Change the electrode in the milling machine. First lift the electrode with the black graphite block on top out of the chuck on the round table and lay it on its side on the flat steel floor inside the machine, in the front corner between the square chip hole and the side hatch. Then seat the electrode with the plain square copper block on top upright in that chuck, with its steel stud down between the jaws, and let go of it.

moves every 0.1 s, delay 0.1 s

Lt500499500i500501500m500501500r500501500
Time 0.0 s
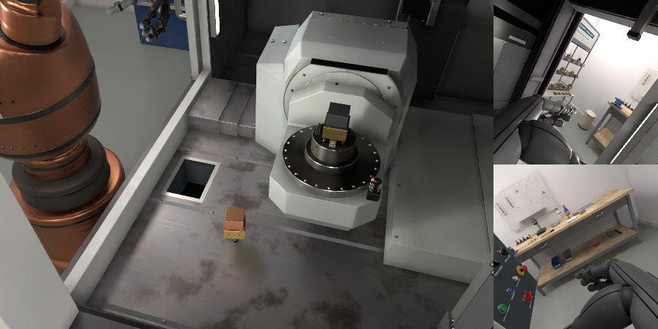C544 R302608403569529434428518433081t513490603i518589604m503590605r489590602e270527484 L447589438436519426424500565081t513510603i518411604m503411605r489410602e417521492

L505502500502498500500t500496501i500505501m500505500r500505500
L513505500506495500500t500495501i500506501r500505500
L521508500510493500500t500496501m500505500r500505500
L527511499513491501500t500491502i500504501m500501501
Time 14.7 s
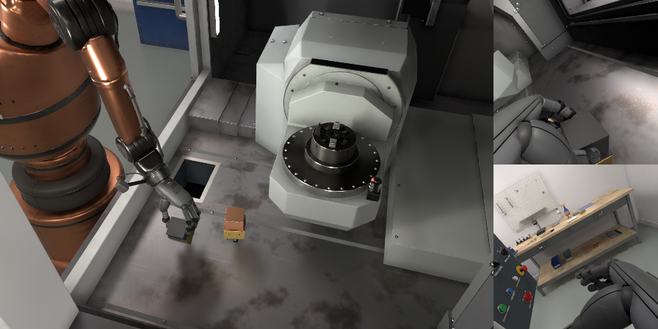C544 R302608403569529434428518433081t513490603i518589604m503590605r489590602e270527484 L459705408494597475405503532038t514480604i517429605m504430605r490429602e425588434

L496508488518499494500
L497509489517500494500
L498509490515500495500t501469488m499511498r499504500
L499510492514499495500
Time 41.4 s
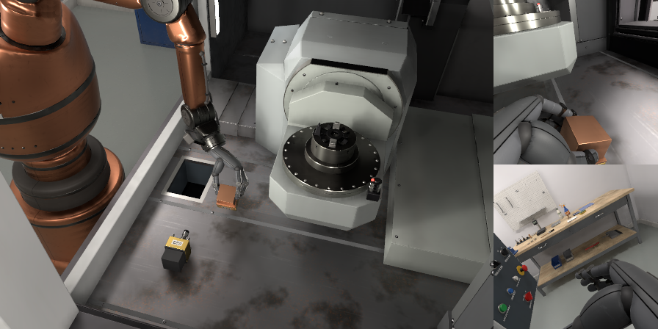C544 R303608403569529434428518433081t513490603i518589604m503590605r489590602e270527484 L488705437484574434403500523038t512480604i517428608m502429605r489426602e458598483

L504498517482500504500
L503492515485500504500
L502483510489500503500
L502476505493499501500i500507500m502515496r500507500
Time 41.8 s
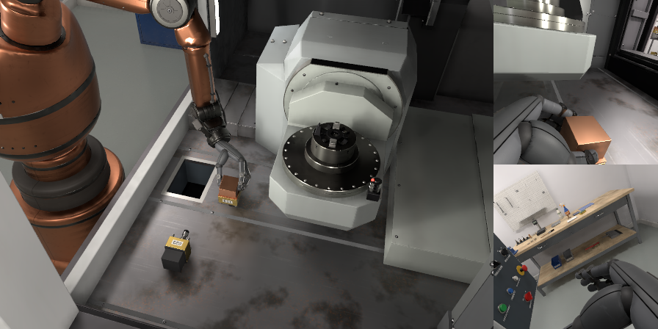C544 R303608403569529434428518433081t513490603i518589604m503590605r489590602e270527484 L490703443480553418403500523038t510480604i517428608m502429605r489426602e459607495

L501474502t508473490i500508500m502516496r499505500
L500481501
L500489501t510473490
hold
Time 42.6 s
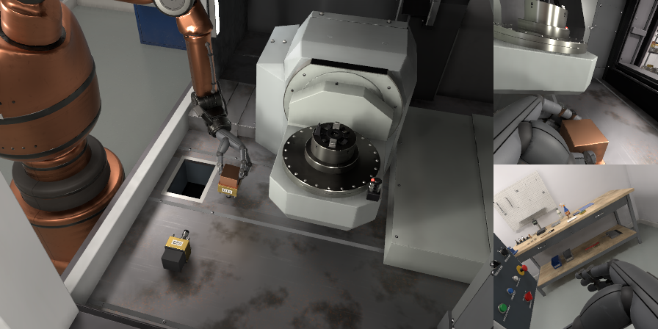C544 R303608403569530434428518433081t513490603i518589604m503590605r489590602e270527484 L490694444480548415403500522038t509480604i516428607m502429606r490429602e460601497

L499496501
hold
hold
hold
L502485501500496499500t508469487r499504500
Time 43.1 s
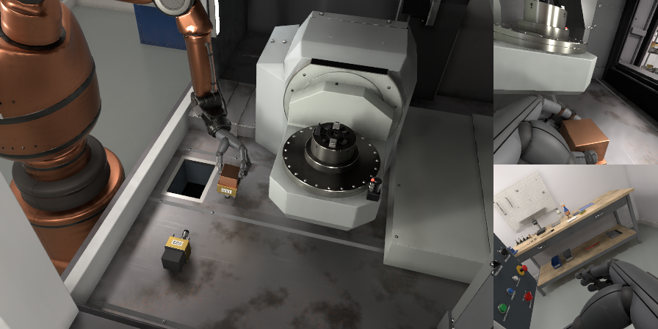C544 R303608403569529434428518433081t513490603i518589604m503590605r489590602e270527484 L490694444480548415403500523038t510480604i516428607m503430606r490430602e460601496

L504472500500492499500
L506458499500488498500
L507451499501485498500
L509446498500483498500
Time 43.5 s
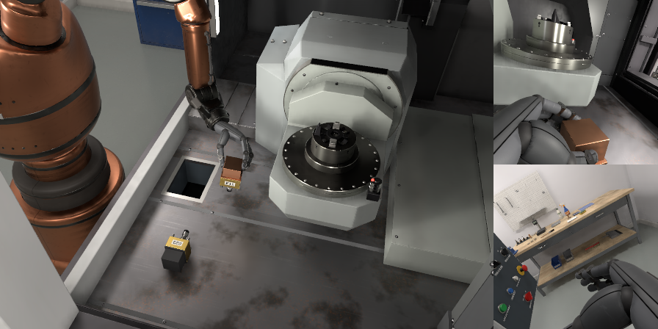C544 R303608403569529434428518433081t513490603i518589604m503590605r489590602e270527484 L492684444491549413401501511038t511480604i516428607m503430606r489430602e460591496

L508446498500482498500
L508444497500482498500
L509444497500482498500
L510445498500482498500
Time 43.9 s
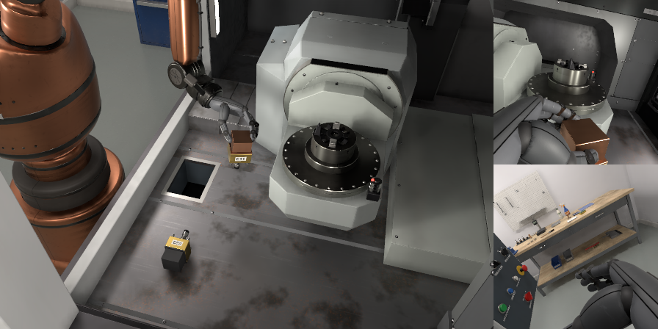C544 R303608403569529434428518433081t513490603i518589604m503590605r489590602e270527484 L497662443516550415401504484038t512480604i516428607m503430606r489431602e457569493

L511446497500482498500
L512449496501482498500
L515452496501482497500
L518457495501482497500
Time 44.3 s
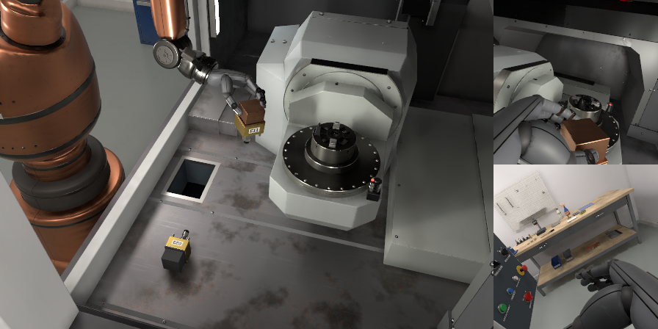C544 R303608403569529434428518433081t513490603i518589604m503590605r489590602e270527484 L503640441540550423410506457038t512480604i516428607m503430606r489431602e447549487

L521461495500482497500
L523467494500482497500
L526472494501481497500
L529478492501481498500e503509489
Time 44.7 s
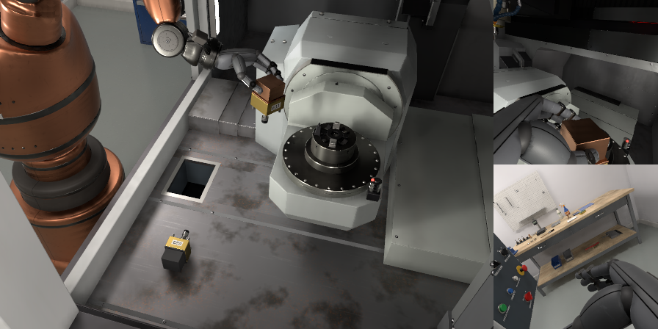C544 R303608403569529434428518433081t513490603i518589604m503590605r489590602e270527484 L512624439561548437425509434038t513480604i516428607m503430606r489431602e440541481

L533484492500482498500e509517488
L536490492500482498500
L538493490501482497500
L539495489501482497500
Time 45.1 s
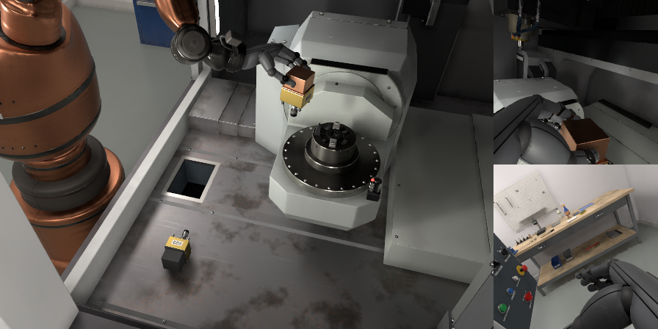C544 R303608403569529434428518433081t513490603i518589604m503590605r489590602e270527484 L528619436577548457447511416038t513480604i516428607m503430606r489431602e443548475

L537497490500483497500
L529504493500486497500
L520512497500490498500
L510514499500495498500
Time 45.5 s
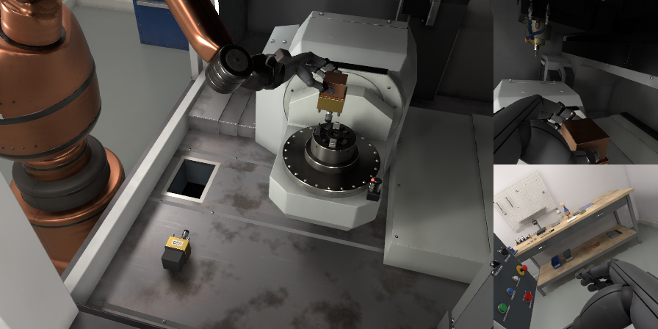C544 R303608403569530434428518433081t513490603i518589604m503590605r489590602e270527484 L544621432586546479470512405038t513480604i516428607m503430606r489431602e448569465

L502510501
L499503501
hold
hold
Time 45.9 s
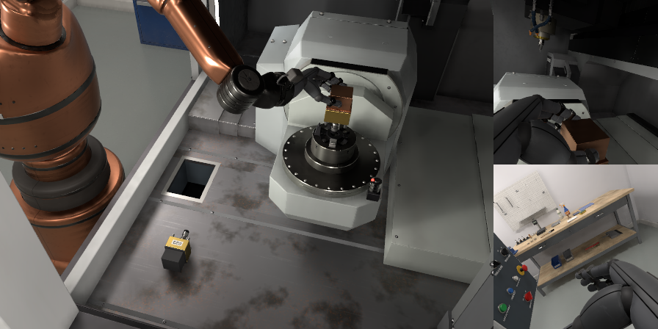C544 R303608403569530434428518433081t513490603i518589604m503590605r489590602e270527484 L547627431587545483474512404038t513480604i516428607m503430606r489431602e449579462

L498496501t505470488i501512500m502518495r499504499
hold
L499496502502501499500
L499497503504502499500
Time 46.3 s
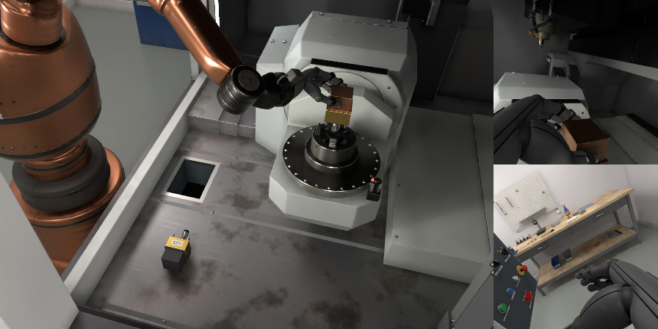C544 R303608403569530434428518433081t513490603i518589604m503590605r489590602e270527484 L547627431588545482474513404038t513480604i516428607m503430606r488432602e449579462

L499497503504503499500
L499497502504502499500
hold
L498496501
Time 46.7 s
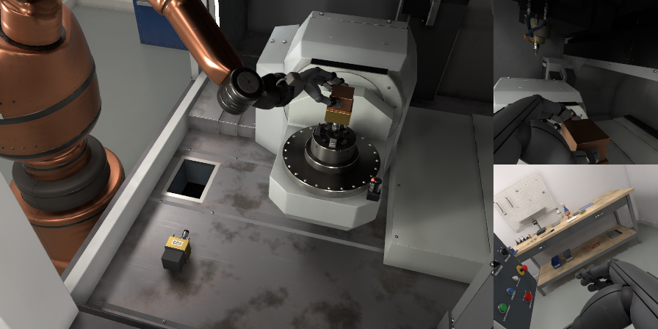C544 R303608403569530434428518433081t513490603i518589604m503590605r489590602e270527484 L548628432587545482471518406038t513480604i516428607m503431606r488432602e449579462

hold
hold
Lt504469488r500503500
hold
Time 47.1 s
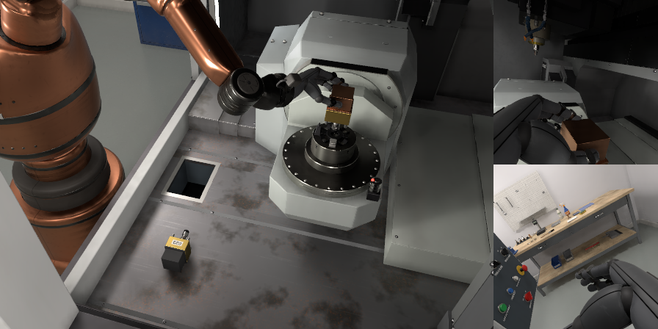C544 R303608403569530434428518433081t513490603i518589604m503590605r489590602e270527484 L548628432587545482471519406038t513480604i516428607m503431606r488432602e449579462

L498495501
L497494502
hold
hold
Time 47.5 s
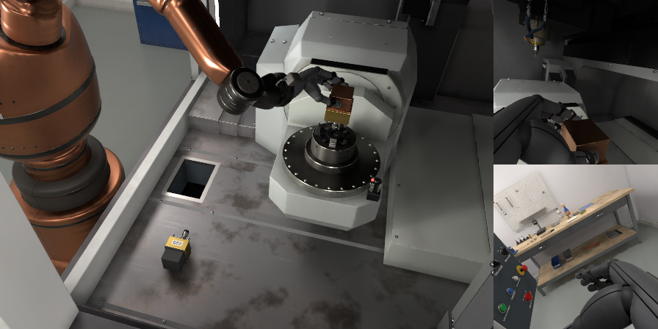C544 R303608403569530434428518433081t513490603i518589604m503590605r489590602e270527484 L547628432587545482471519406038t512480604i516428607m503431606r489431602e449578462

hold
L499497499500501499500
L500498498
L499499499
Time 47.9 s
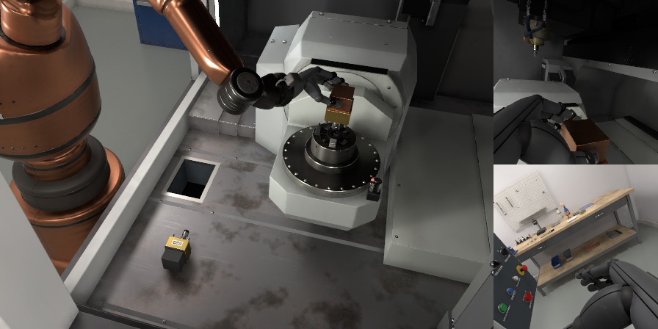C544 R303608403569530434428518433081t513490603i518589604m503590605r489590602e270527484 L548628432587545482471519406038t512480604i516428607m503431606r489431602e449578462

L498499500499500500500
L498500501
L498501501500500499500
L498503501
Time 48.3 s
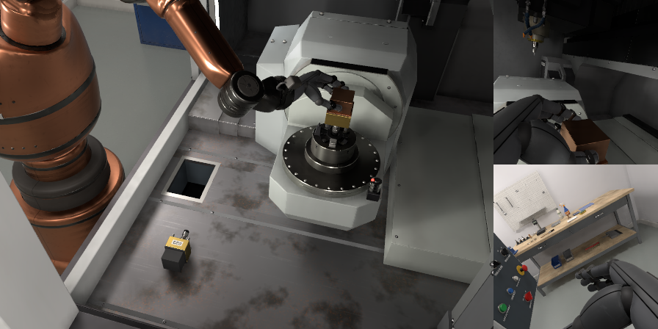C544 R303608403569530434428518433081t513490603i518589604m503590605r489590602e270527484 L548630432587545481471518406038t512480604i516428607m503431606r489431602e449580462

L498503501
hold
L498497501
hold
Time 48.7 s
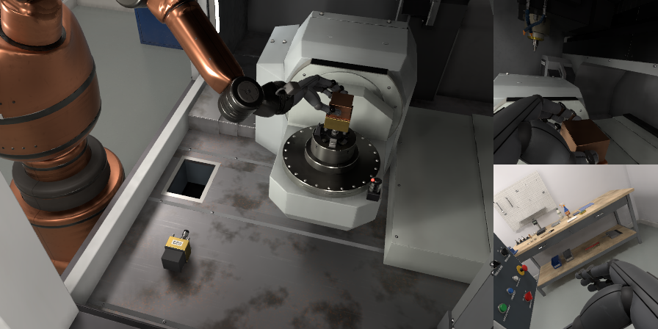C544 R303608403569530434428518433081t513490603i518589604m503590605r489590602e270527484 L548632432588545481471518406038t511481604i516428607m503431606r489431602e450582462

hold
L498500502499500499500
L498504502498500499500
L498508502
L498506502499500499500t507468487i502510499m501517494
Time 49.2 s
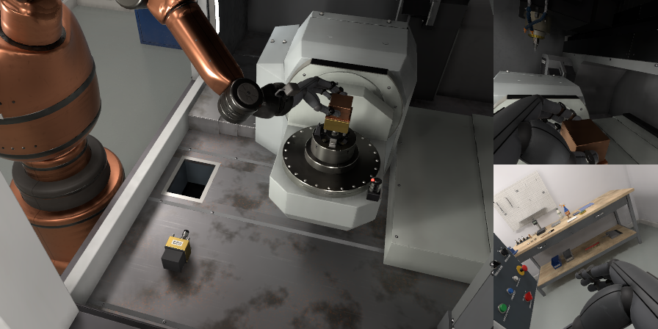C544 R303608403569530434428518433081t513490603i518589604m503590605r489590602e270527484 L548634432588544480471517406038t511481604i516428607m503431606r489431602e450583462

L497506502499500499500
L498504501
L498503500
L498502500
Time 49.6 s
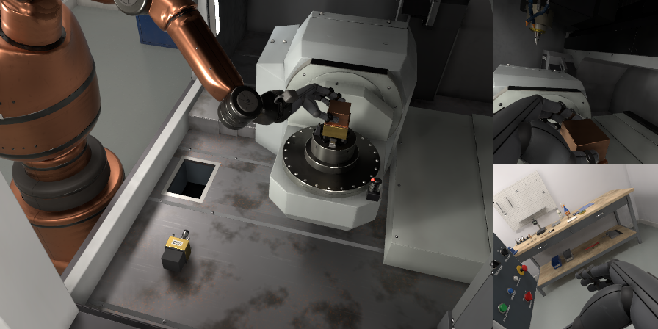C544 R303608403569530434428518433081t513490603i518589604m503590605r489590602e270527484 L548638433588543480471516406038t512481604i517428607m503431605r489431602e450586461

hold
hold
hold
L499499500t505475492i500508500m501513497r499503500
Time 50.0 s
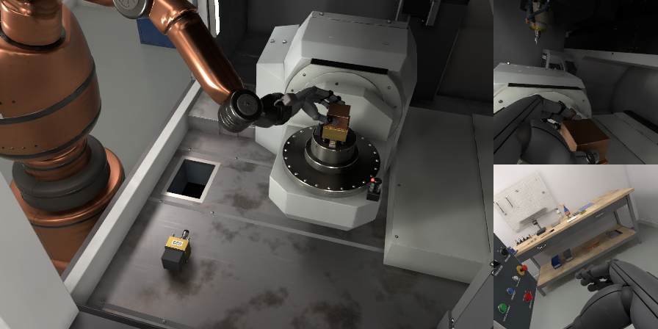C544 R303608403569529434428518433081t513490603i518589604m503590605r489590602e270527484 L548640433588543480471516406038t512480604i517428606m503431605r489431602e450587461

Lt502491498i500503500m500505499r500501500
Lt500501500i500499500m500499500r500499500
Lt500503500i500497500m500497500r500497500
Lt500505500i500496501m501495500r500495500
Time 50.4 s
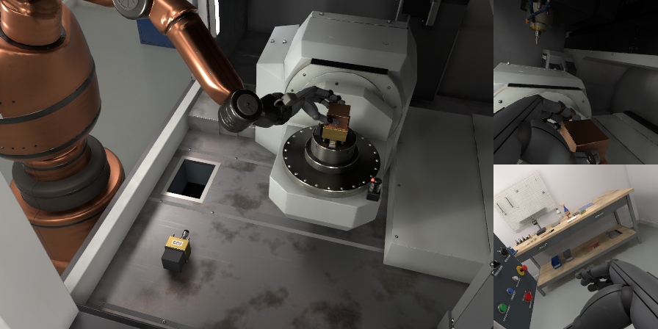C544 R303608403569529434428518433081t513490603i518589604m503590605r489590602e270527484 L548639433588543480471516406042t512482604i517426606m502429605r489430602e450588461

Lt501525499i501487499m501484500r500487500
Lt500522500i501488498m501484500
Lm500493500r501492500
L500501501t500504499i500497499m500502499
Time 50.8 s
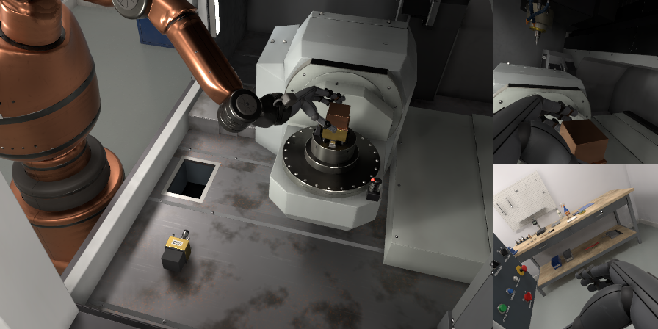C544 R302608403569529434428518433081t513490603i518589604m503590605r489590602e270527484 L547639432588543480471516406077t512503605i518413605m503413605r489418602e450587461

Li500502501m500504500
Li500504501
Li500504500
Lt500500501
hold
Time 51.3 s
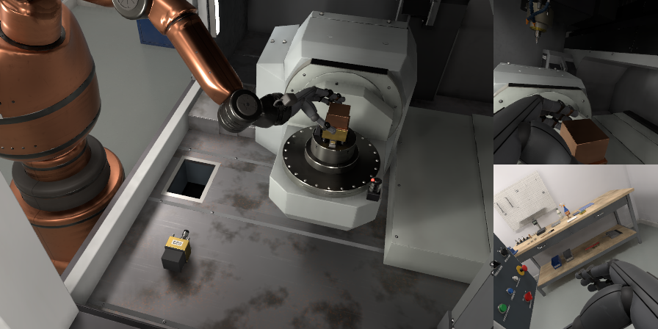C544 R302608403569529434428518433081t513490603i518589604m503590605r489590602e270527484 L547640433588543480471516406075t512505604i518417605m503417605r490416602e450588461

hold
L500500500
L501501500
hold
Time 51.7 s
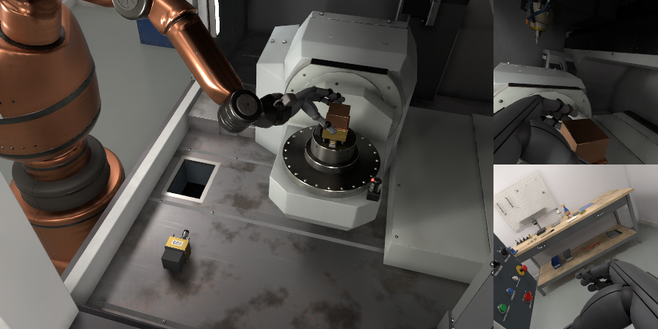C544 R302608403569529434428518433081t513490603i518589604m503590605r489590602e270527484 L548640433588543480471516406075t512505605i518417605m503417605r490416602e450588461

hold
L499500500
hold
L496498501
L488494503
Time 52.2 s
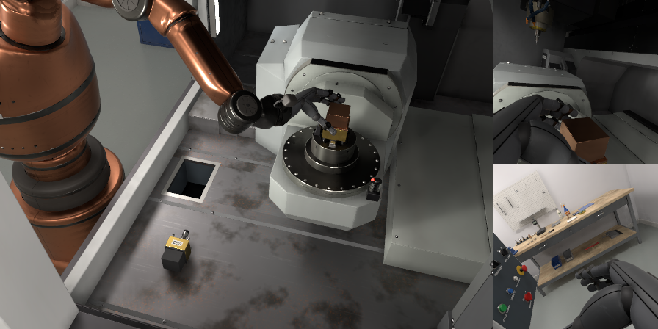C544 R302608403569529434428518433081t513490603i518589604m503590605r489590602e270527484 L548640432588543480471516406075t512504605i518417605m503417605r490416602e450588461

L480488505
L473485506e498464509
L467483507
L464480506
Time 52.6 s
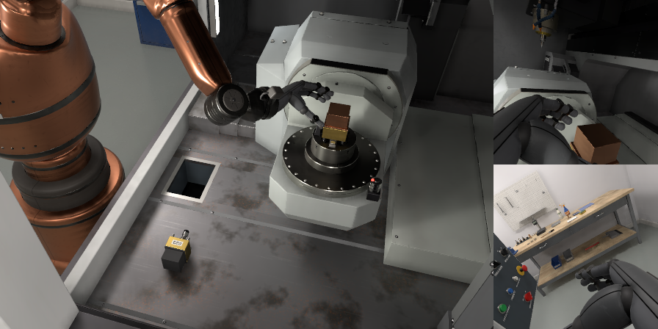C544 R302608403569529434428518433081t513490603i518589604m503590605r489590602e270527484 L539636434588543480471516406075t512504605i518417605m503417605r490416602e450577463

L461477505
L458474505
L456472504
L458473504
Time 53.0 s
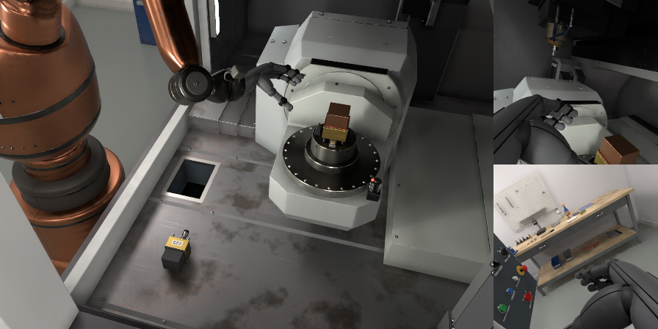C544 R302608403569529434428518433081t513490603i518589604m503590605r489590602e270527484 L522626437588543480471516406075t512504605i518417605m503417605r490416602e445559466

L464477503
L473483502
L483488501
L492494500
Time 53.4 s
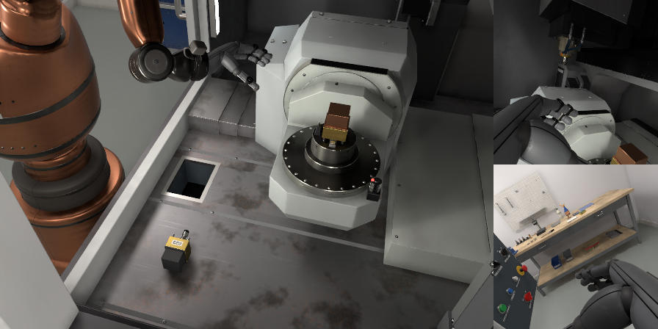C544 R302608403569529434428518433081t513490603i518589604m503590605r489590602e270527484 L506616439588543480471516406075t512504605i518417605m503417605r490416602e438546468

hold
L500500500499500500500
hold
hold
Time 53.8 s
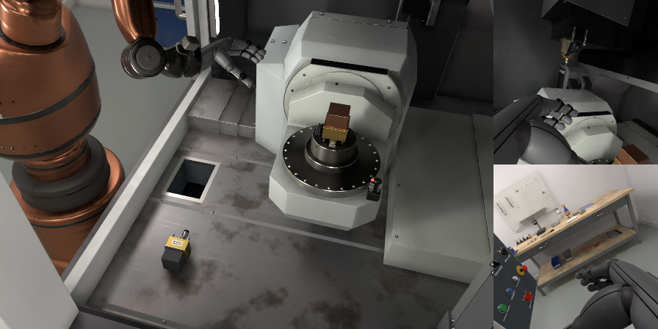C544 R302608403569529434428518433081t513490603i518589604m503590605r489590602e270527484 L504615439588543480471516406075t512504605i518417605m503417605r490416602e437544468

hold
hold
hold
hold
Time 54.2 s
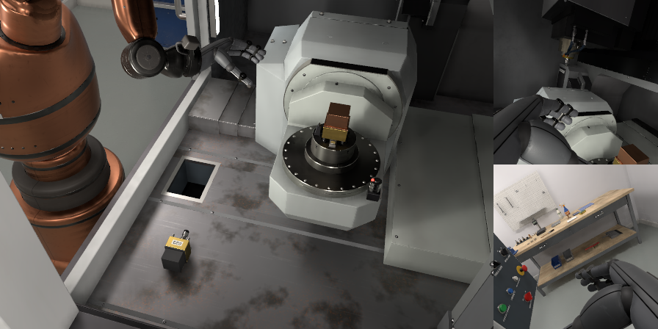C544 R302608403569529434428518433081t513490603i518589604m503590605r489590602e270527484 L504615439588543480471515406075t512504605i518417605m503417605r490416602e437544468

hold
hold
hold
hold
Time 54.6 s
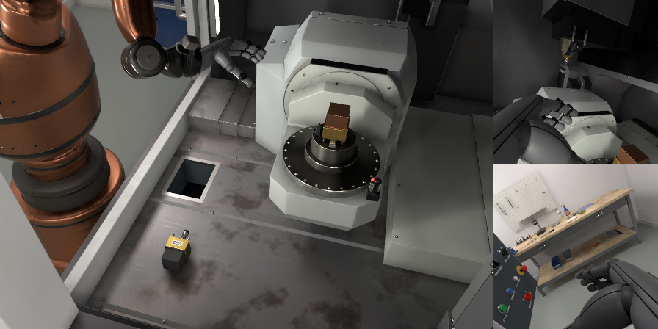C544 R302608403569529434428518433081t513490603i518589604m503590605r489590602e270527484 L504615439588543480471515406075t512504605i518417605m503417605r490416602e437544468

done
